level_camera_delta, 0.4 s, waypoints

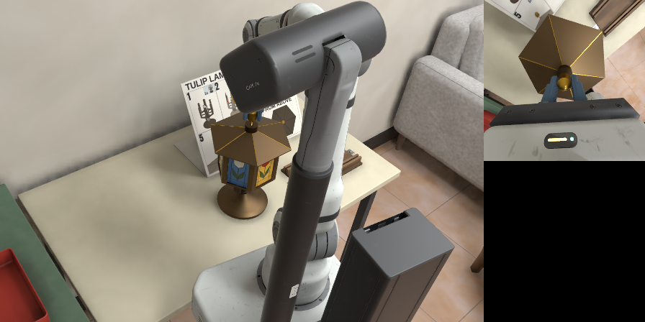R 88 762 1022, 1 100 0, 100 -1 -3, 25. Base. Camera 1826, 5 67 74, 100 -8 0

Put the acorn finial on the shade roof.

R501502501500500500496 B500500500
